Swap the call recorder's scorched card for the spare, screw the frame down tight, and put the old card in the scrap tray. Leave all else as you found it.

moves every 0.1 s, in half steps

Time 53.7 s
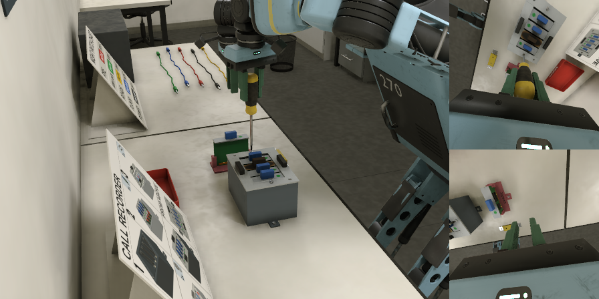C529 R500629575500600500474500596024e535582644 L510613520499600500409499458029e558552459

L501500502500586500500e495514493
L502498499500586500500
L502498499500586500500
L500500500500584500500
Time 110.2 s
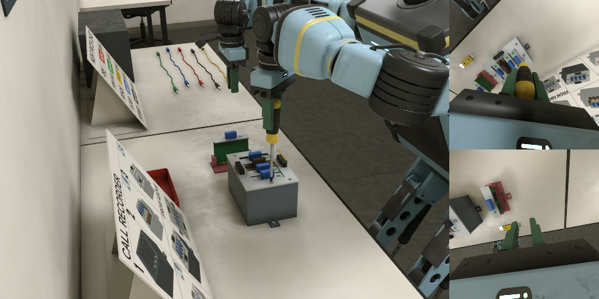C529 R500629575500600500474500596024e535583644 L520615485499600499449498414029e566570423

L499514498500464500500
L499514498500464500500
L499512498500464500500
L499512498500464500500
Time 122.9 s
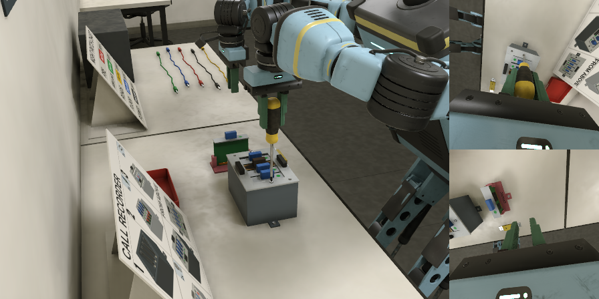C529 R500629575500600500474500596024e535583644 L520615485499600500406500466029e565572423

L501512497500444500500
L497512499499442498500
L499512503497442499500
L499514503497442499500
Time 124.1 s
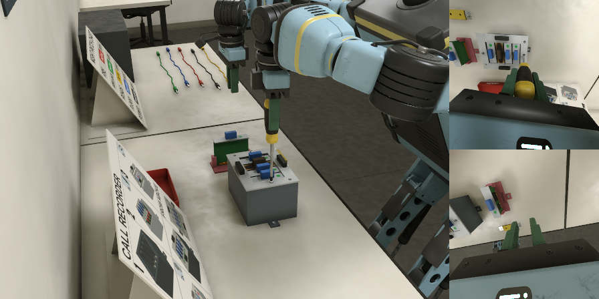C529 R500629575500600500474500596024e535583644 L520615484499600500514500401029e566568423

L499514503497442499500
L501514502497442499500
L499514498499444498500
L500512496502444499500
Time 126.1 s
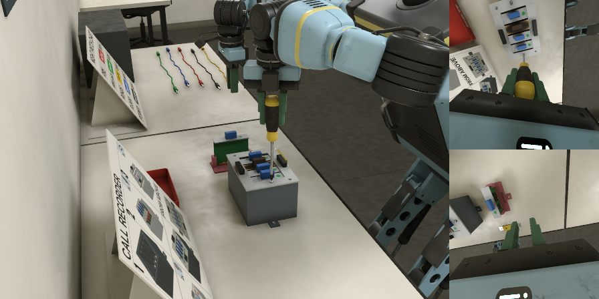C529 R500629575500600500474500596024e535583644 L521613485500600499598499480029e567564424

hold
hold
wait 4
L500500500500518500500
L499500498502552499500
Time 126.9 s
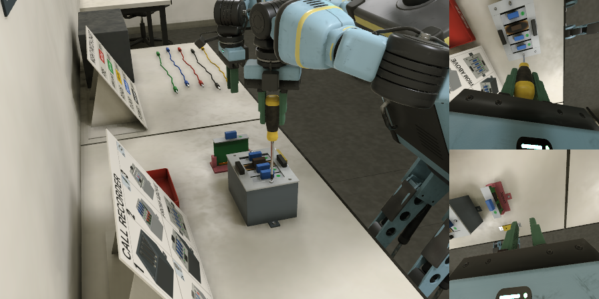C529 R500629575500600500474500596024e535583644 L521613484500600499597499475029e567564424

L501500497502578499500
L502500499500588500500
L500500500500590500500
L500500500500590500500
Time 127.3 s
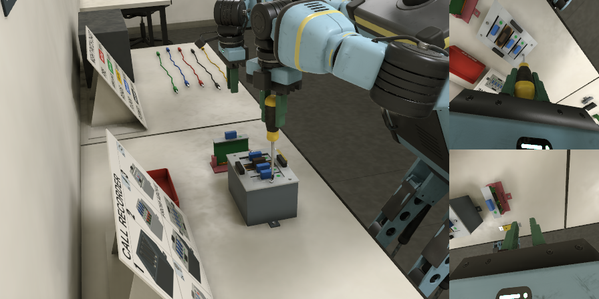C529 R500629575500600500474500596024e535583644 L521613484500600499563499422029e566567423

L499498503500588500500
L500500500500588500500
L500500500500588500500e498504501
L500500500500590500500
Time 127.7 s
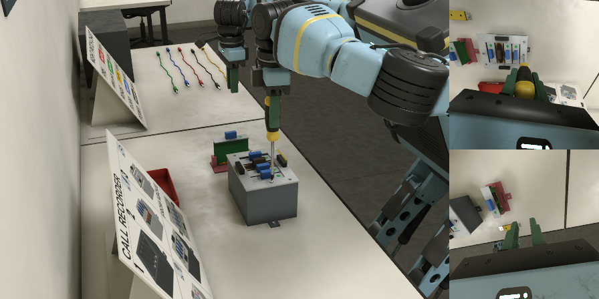C529 R500629575500600500474500596024e535583644 L521613484500600499508499400029e566570423

L501500502500590500500
L501502502500590500500
L500500500500588500500
L498500501499588498500
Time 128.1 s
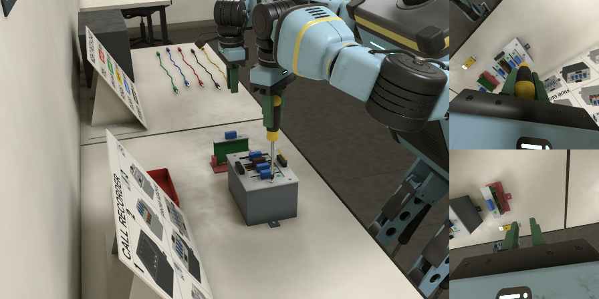C529 R500629575500600500474500596024e535583644 L520613485499600500437499423029e565572423

L499500503499590498500
L501500502500590500500
L500500500500588500500
L500500496502588499500e501504497
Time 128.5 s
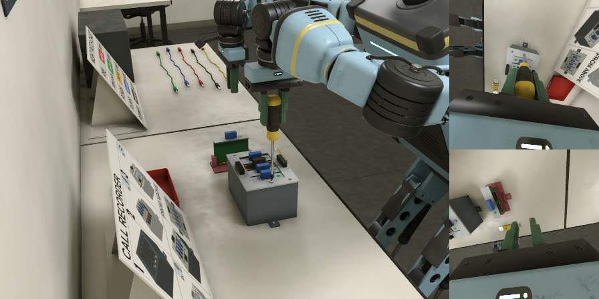C529 R500629575500600500474500596024e535583644 L520613485500600499402499480029e564575423

L499498498502590499500e504488498
L500498500500590500500e503482501
L500500500500588500500
L503500501500590500500
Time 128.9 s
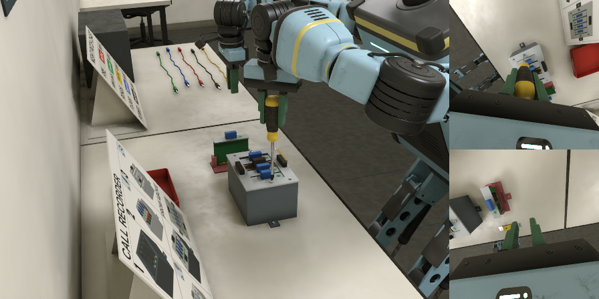C529 R500629575501600500474500596024e534583644 L521613485500600500411500546029e565574423

L500496500500590500500
L498500501499590498500e497502503
L498500501499588498500e504482500
L502500499500588500500
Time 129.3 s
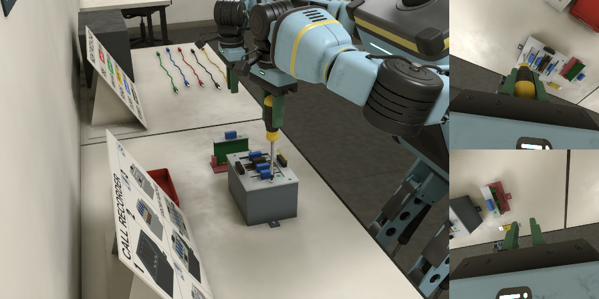C529 R500629575500600500474500596024e535583644 L521613485501600500460500592029e564573424

L500498500500590500500
L500504500499590498500e496508502
L500498500500572500500
L502498499500536500500
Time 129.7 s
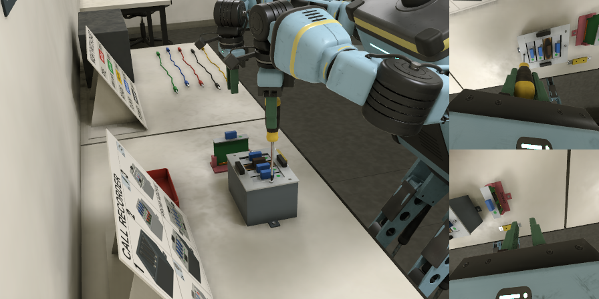C529 R500629575501600500474500596024e534584644 L521614485501600500522500597029e564574424

hold
hold
hold
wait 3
L498500501
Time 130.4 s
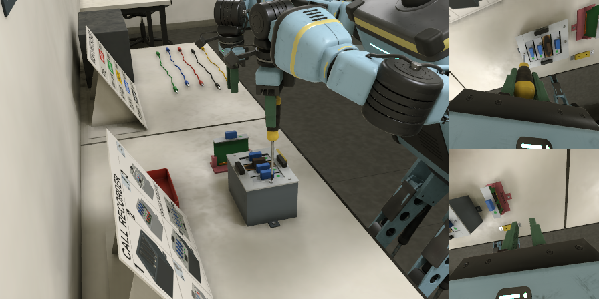C529 R500629575500600500474500596024e534583644 L521613485501600500527500596029e564574424

hold
L498500501
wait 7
L500502500
L501504502
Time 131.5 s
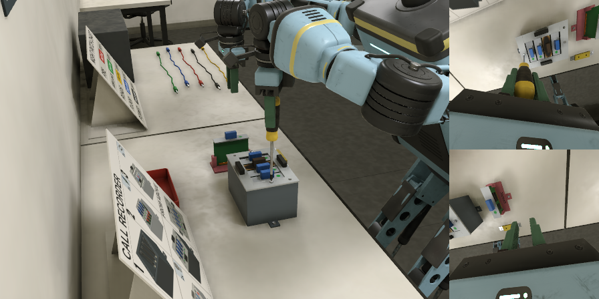C529 R500629575500600500474500596024e534583644 L521613485501600500527500596029e564574424

L500506500
L500506500
L500506500
L500506500
hold
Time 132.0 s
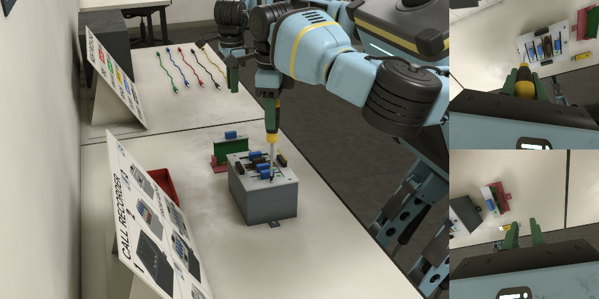C529 R500629575500600500474500596024e534583644 L521614485501600499527500596029e564575424

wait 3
L500504500
L500506500
L500508500
L500510500
L500512500
L499512498502490499500
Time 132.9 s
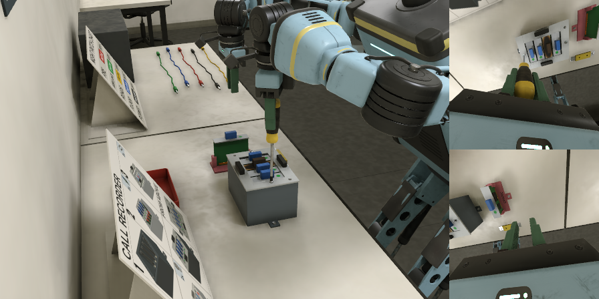C529 R500629575500600500474500596024e534583644 L521615485500600499527501596029e564575424

L499512498502468499500
L500512500500450500500
L500512500500446500500
L500512500500446500500
